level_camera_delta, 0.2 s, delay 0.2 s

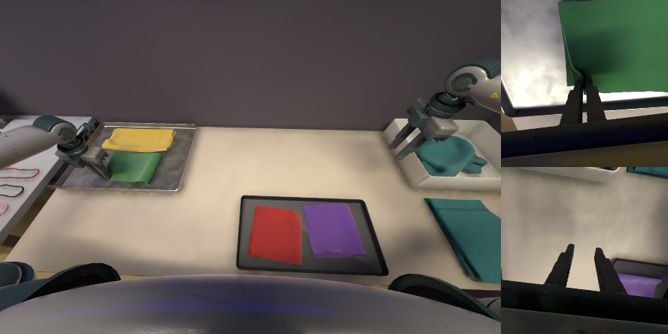R 507 480 397, 1 100 0, -4 0 -100, 39. L -596 629 388, -10 100 0, 99 10 -4, 7. Base. Camera 662, 0 82 57, 100 0 0

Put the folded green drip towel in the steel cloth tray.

R500500500500500500500 L508501500500500500495 B500500500
